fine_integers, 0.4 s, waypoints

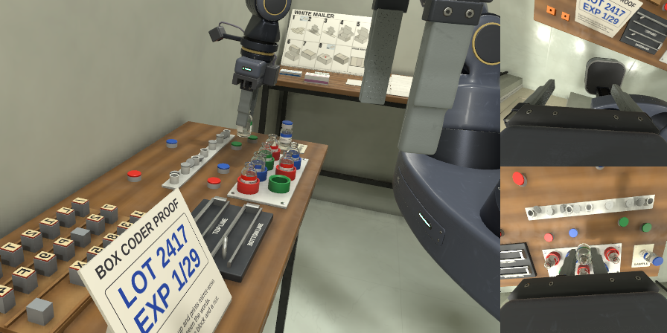R 448 -232 112, 10 -3 -99, -24 -97 0, 28. L 329 292 282, 0 0 -100, 0 -100 0, 110. Camera 425 597 353, 0 -92 -38, -100 -4 9
44774,-23156,11204,30982,-3745,1667,2772,32864,29196,28234,-31405,1,40,11000

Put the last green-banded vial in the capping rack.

37596,-14666,10167,31003,-3732,1620,2495,32841,29208,28236,-31407,1,15,11000
